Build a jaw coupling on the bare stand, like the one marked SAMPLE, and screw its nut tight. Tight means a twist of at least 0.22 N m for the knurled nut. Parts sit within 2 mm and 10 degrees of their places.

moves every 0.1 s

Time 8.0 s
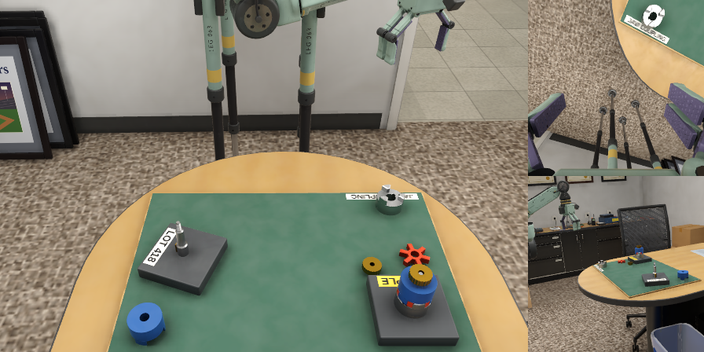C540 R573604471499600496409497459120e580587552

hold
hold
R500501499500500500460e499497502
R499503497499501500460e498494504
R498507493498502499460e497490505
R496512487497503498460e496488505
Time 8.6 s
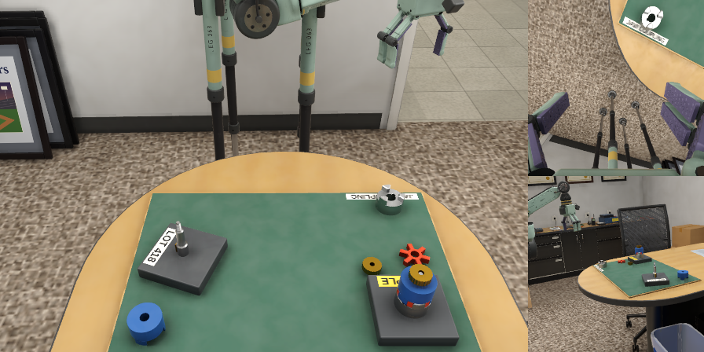C540 R573606470499600495408497460110e580585553

R495519481496504498464e497491502
R494523476495506498500e501502497
R494525474493507497500e504511492
R493527472493507497500
R493527472493507497500
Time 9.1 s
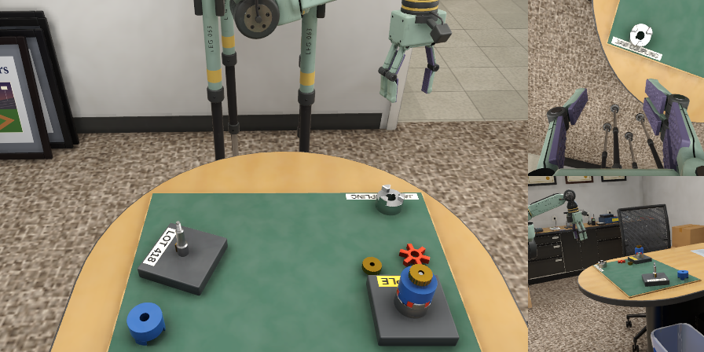C540 R570617458503599486405498470074e580586551

R493527471493507497500
R493529471492507498500e504518489
R493530471492506498500
R493536469492506498500
R493541468493506498500
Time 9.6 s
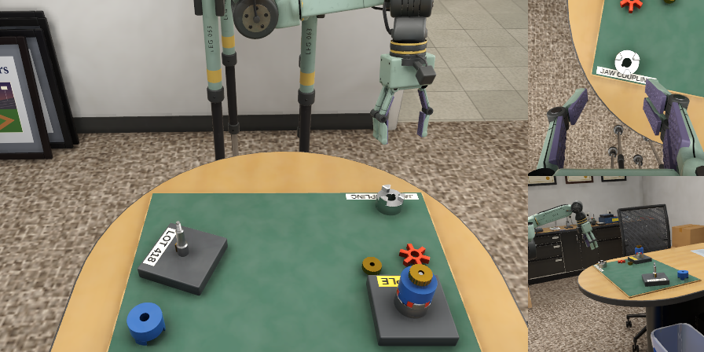C540 R566633442504596474402499481074e583597544

R495538473494506498500e502522488
R496529479495504499500
R498516488497502499500
R499507494498501500500
hold
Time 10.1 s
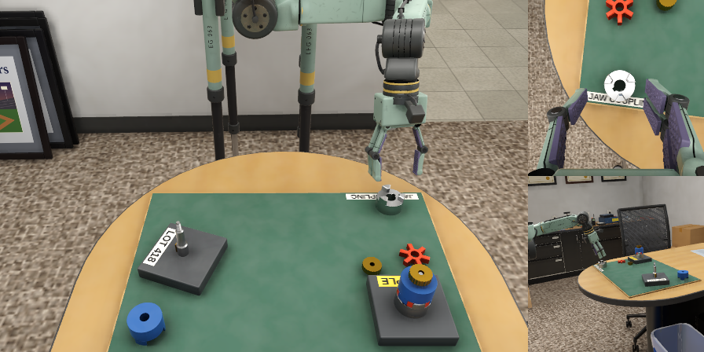C540 R564646433504594467401500488074e583604539

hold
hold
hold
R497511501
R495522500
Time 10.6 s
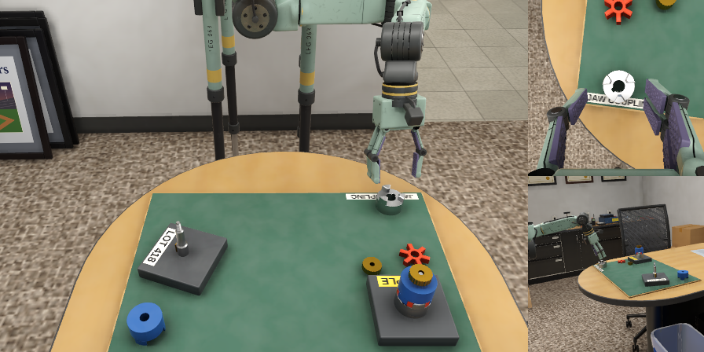C540 R564649433504594467401500488074e583606540

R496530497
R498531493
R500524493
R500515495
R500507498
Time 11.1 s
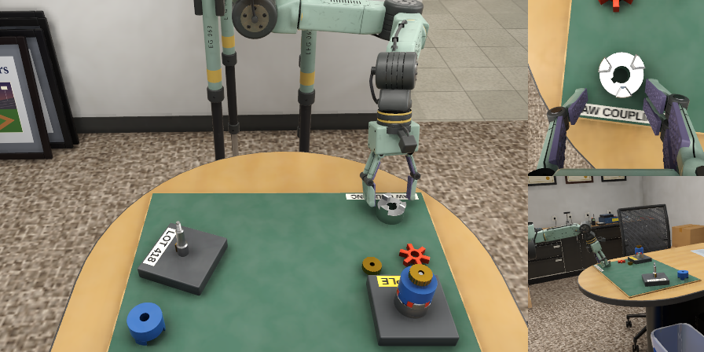C540 R563661430504594467401500488074e583613538

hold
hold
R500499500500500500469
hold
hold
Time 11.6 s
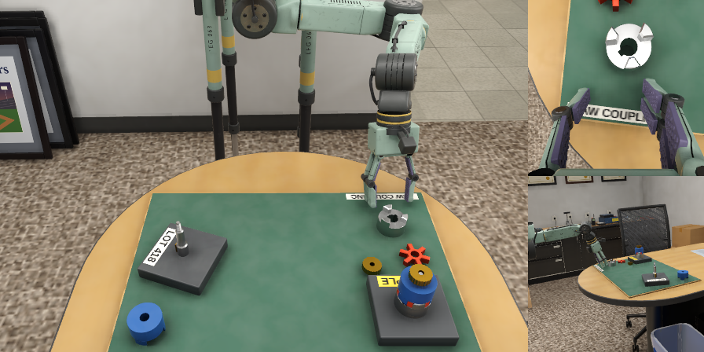C540 R563661430504594467401500488064e583613538

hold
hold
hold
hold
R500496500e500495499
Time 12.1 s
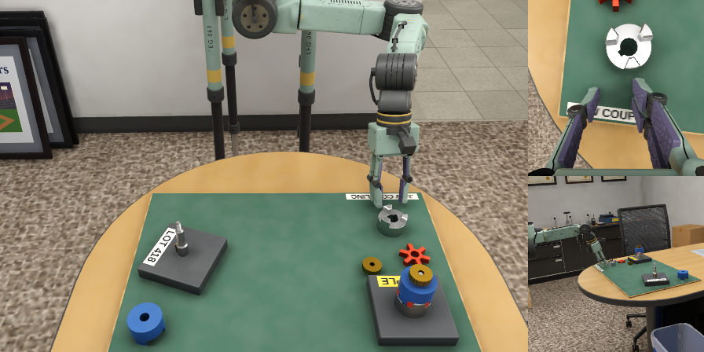C540 R563661430504594467401500488043e583613538

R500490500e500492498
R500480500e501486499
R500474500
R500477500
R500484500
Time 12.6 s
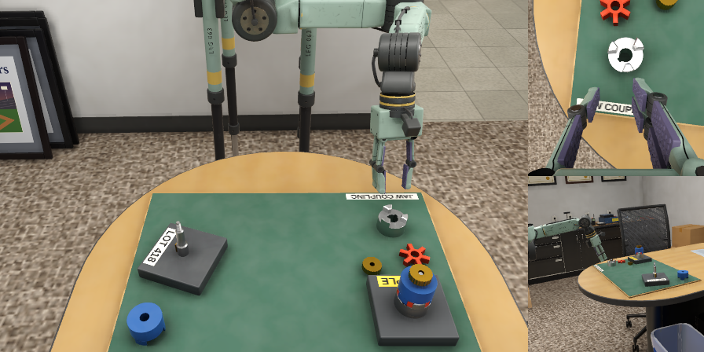C540 R563650430504594467401500488043e583607537

R500494500
hold
hold
R498501487500500500531
R495502475500499500500
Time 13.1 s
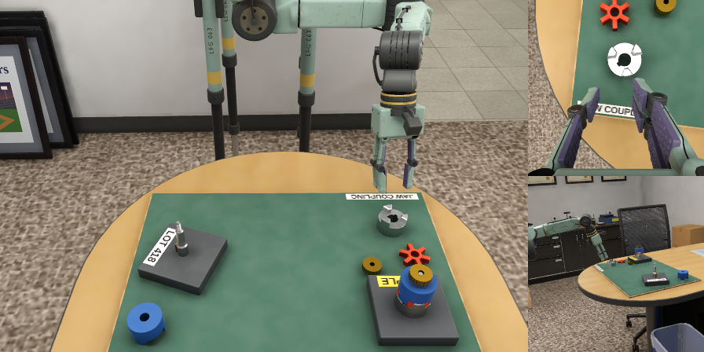C540 R562650427504594467401500488045e583606536

R493502471
R495501477499499499500
R497500486499499499500
hold
hold
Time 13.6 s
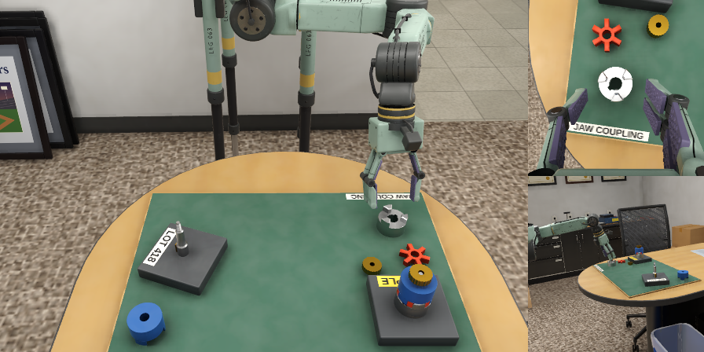C540 R560650419505594467401500486074e582606525

hold
R501505499
R501511496e500503499
R501519493e499507494
R501524492e499509493
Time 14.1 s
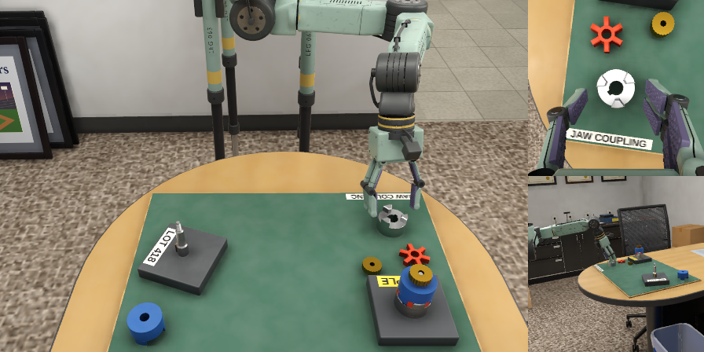C540 R561656417505594467401500486074e582608525

R501521493
R501513495
R500505498
hold
hold
R500500500500500500469
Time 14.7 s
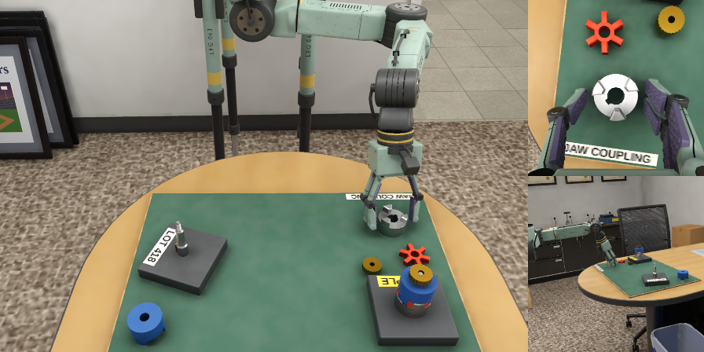C540 R561661415505594466401500486074e581611523

hold
hold
hold
hold
hold
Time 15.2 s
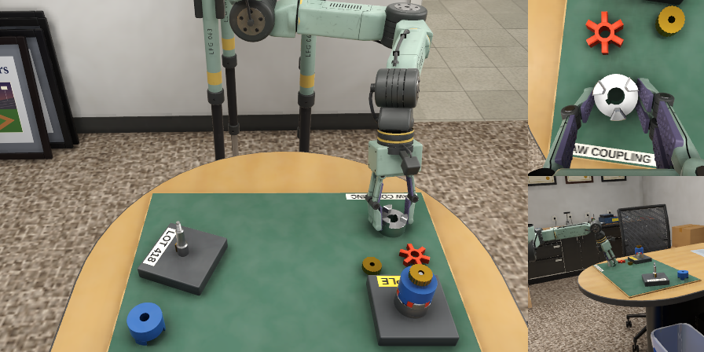C540 R561661415505594466401500486053e581611523

hold
hold
hold
R500496500
R500490500
R500479500
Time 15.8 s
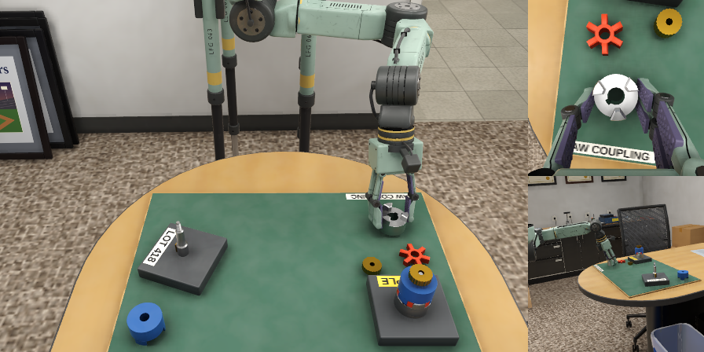C540 R561658415505594467401500486053e581610523

R500472500
R500474500
R500482500
hold
R500497500
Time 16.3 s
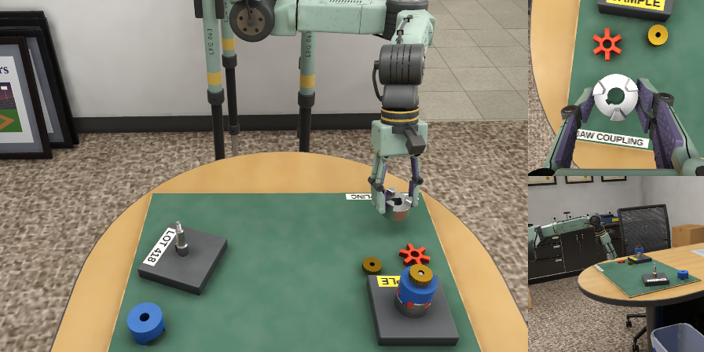C540 R561650415505594467401500486053e581606522

R500499500
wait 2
R496498499500498500500
R491496498500494500500
R478493495500487500500e496487486
R465490491500479500500e492483474
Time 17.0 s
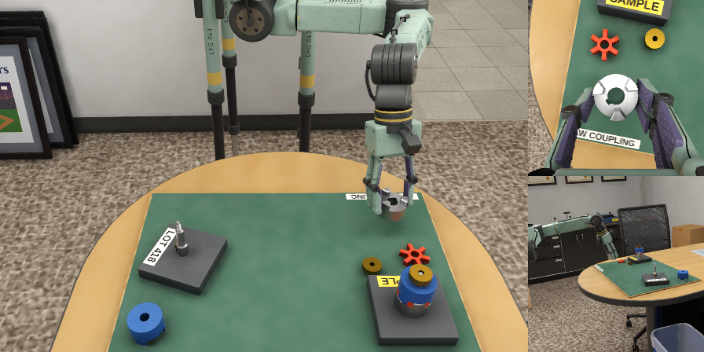C540 R557649414508594467403500477053e580604520

R453487488500473500500e486479461
R448486488500470500500e481479455
R447485488499469500500e476479452
R448485487499469500500e470481449
R449486487500469500500e465482449
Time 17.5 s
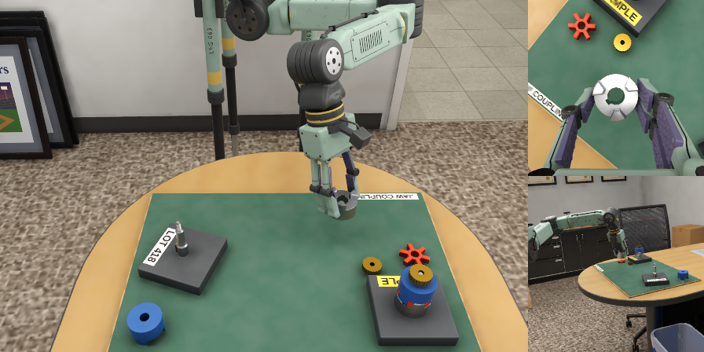C540 R531642408523594475427500432053e570594497

R447485487500469500500e459484448
R446485488500469500500e455483452
R446486488499469500500e450477457
R447486487499469500500e446478461
R446484487499468500500e444487463
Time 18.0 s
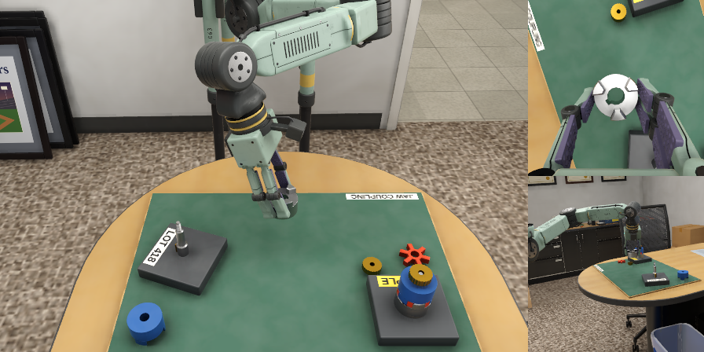C540 R506636402532594490470500405053e545584473

R448485488499469500500e444494467
R446486488499469500500e439491471
R447488488499469500500e436490476
R447490487499469500500e434497479
R450501488499471500500e439509482
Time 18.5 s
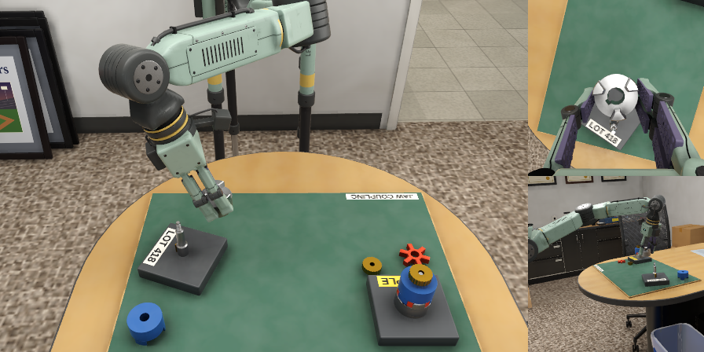C540 R476629395532594511531500405053e513581459

R457512490499475500500e448516485
R472514494499484500500e466513491
R485508496499491500500e480507495
R495502498e493502498
R499499499500499500500e497499500
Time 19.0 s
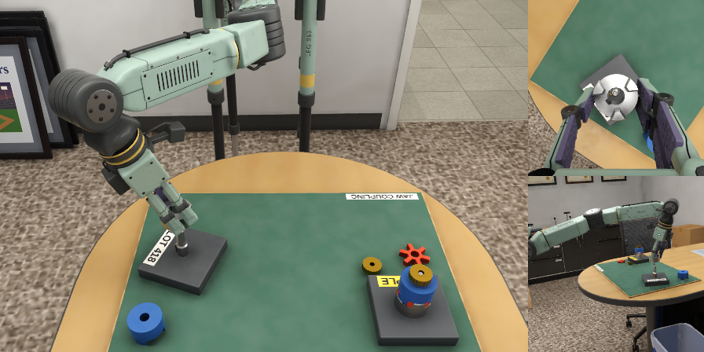C540 R463633392528594518555500417053e497586455

hold
hold
R500504501500499500500
R500511501
R500519501
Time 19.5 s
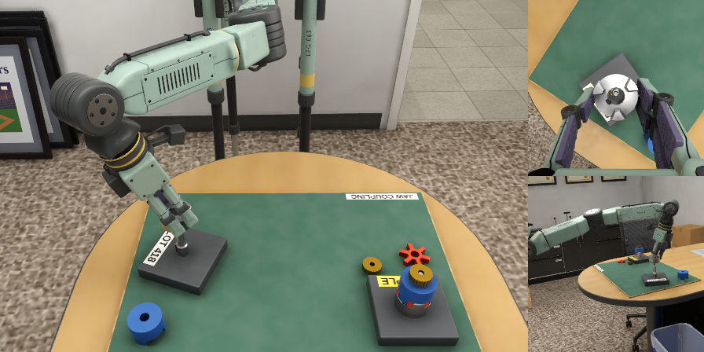C540 R462636392528594519556500417053e497587454

R500522500
R500525500
R500524500
R500521501
R500517500
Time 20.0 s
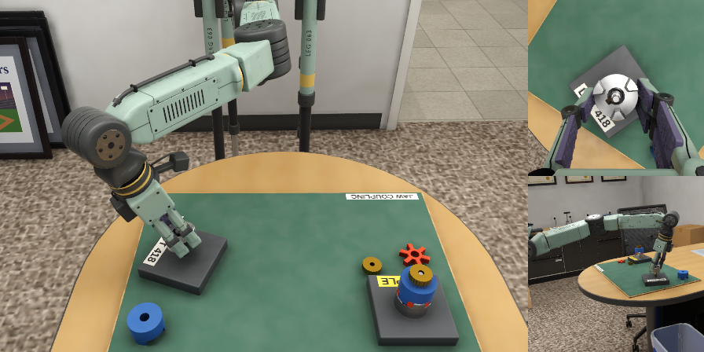C540 R462648393528594519556500417053e500593453

R499514500e500505499
R500512500e501503500
R499507500e500502500
R500504500e500501500
hold
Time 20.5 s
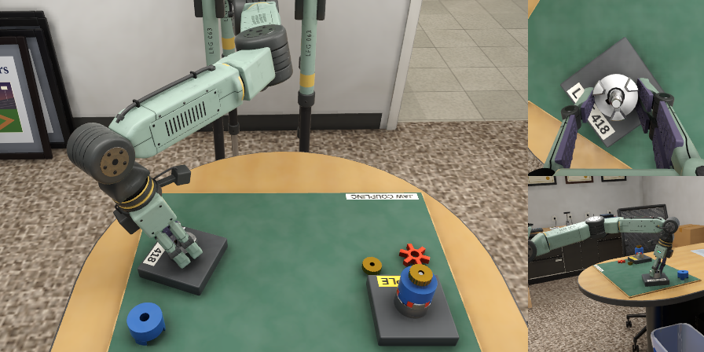C540 R462654392528594519556500417053e500595453

R500500500
hold
hold
R500500501500500500515
R500500501500500500512
R500500500
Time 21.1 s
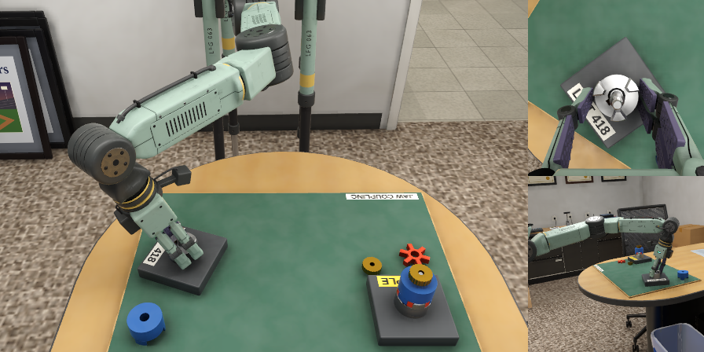C540 R462654393528594519556500417063e500595453

hold
hold
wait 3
R500494500
R501485500500500500503
R505470500500502500500
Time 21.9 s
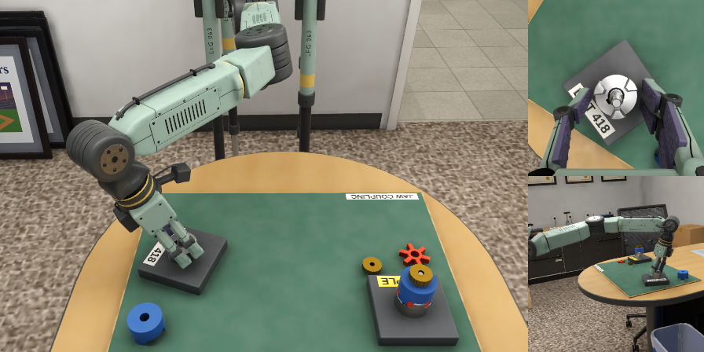C540 R462653393528594519556500417065e500594453

R511459501500505500497
R525458502500510500500e519475507
R539466502500516500500e533474511
R550483503501520500500
R554498504501522500500
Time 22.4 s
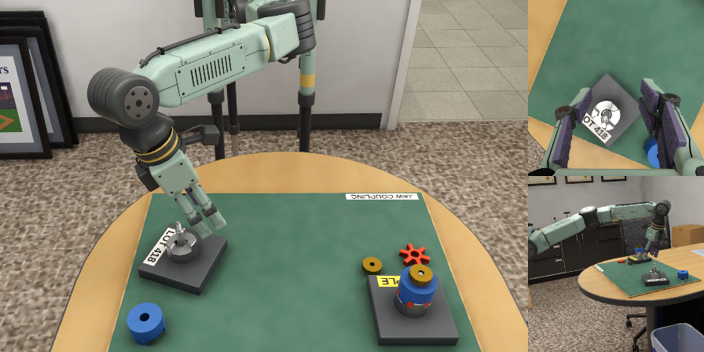C540 R477635393532594512537500407063e513584458

R555507503500523499500e551495518
R554508503500523499500e548495521
R555508504501523500500e548498524
R556509504501523500500e546499526
R556510503500523500500e544500528
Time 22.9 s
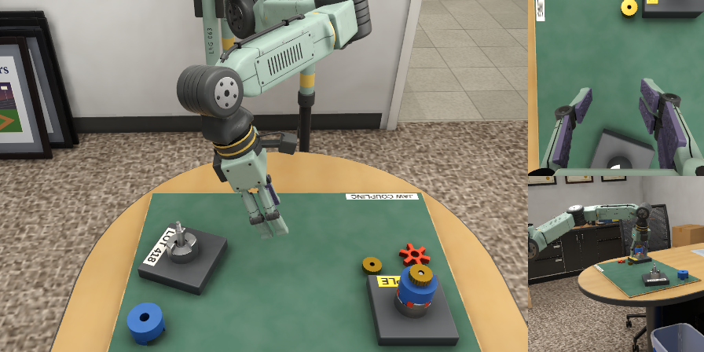C540 R506639395534594498495500400063e539582469

R553509503500522500500e540501529
R554508503500522500500e539503531
R555509504500523499500e537504533
R555509504500523499500e535506535
R555508504500523500500e532508535
